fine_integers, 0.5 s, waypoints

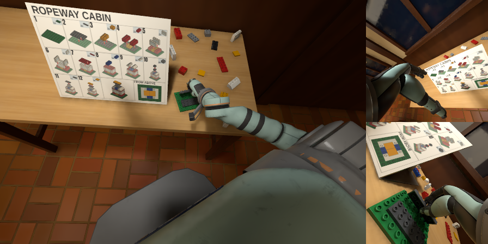R 451 -310 739, 36 -16 -92, 93 -6 37, 4, tips 13 37 105, 17 54 105, 4 53 105. L 468 3 1179, 0 0 -100, -100 0 0, 81, tips 13 10 103, 18 -89 104, 3 -90 105. Base. Head -30 55. Camera 154 -38 1279, 32 -29 -90, -49 -87 10
45120,-31020,73891,20391,18595,2211,418,1322,3691,10471,1744,5392,10475,350,5347,10498,46770,281,117872,-22207,22189,9,8060,1273,1032,10331,1782,-8904,10426,342,-8953,10525,0,0,0,-5242,9599

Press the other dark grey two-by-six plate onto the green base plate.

45293,-31228,73508,20366,18607,1578,0,1189,4441,10164,1800,5254,10419,322,4817,10270,46790,288,117862,-22203,22185,-2,8060,1273,1032,10331,1782,-8904,10426,342,-8953,10525,5,-2,3,-5219,9586
